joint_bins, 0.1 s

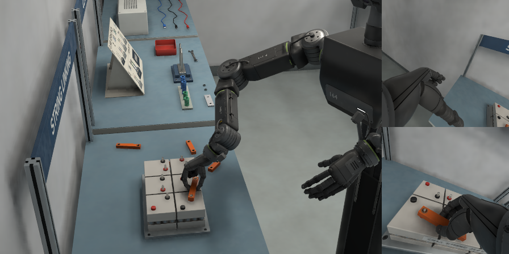R joints 59 43 -87 97 21 -69 116, 577 -197 101, 22 21 -95, 76 -64 3, 17, tips 14 24 104, 21 53 105, 5 53 105, -9 36 48, -19 35 44. L joints 60 84 -53 127 67 -46 97, 507 252 396, 31 -71 -64, -89 -44 6, 81, tips 13 10 103, 18 -89 104, 3 -89 105, -11 -90 102, -24 -88 86. Torso joints 876. Base. Camera 1248 937 1112, -44 -74 -51, -86 52 -2

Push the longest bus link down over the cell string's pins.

128 128 128 129 128 127 128 63 128 127 128 128 128 128 128 128 128 128 128 128 128 128 128 128 128 128 128 128 128 128 255 128 128 128 128 128 128 128 128 128 128 128 128 128 128 128 128 128 128 128
